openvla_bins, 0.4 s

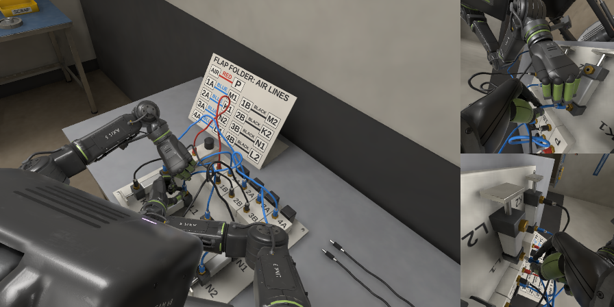R -155 117 914, 64 -8 76, -66 -56 50, 0, tips 15 37 124, 16 57 125, 6 44 74, -10 40 66, -21 39 59. L -129 69 889, 38 50 78, -39 -67 63, 0, tips 15 -40 125, 17 -52 126, 6 -45 63, -10 -43 55, -22 -42 51. Base. Camera 826, 6 -70 -71

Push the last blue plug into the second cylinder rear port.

127 127 129 128 128 128 0 128 128 128 128 128 128 128 128 128 128 128 128 128 128 128 127 127 129 128 128 128 0 128 128 128 128 128 128 128 128 128 128 128 128 128 128 128 128 128 128
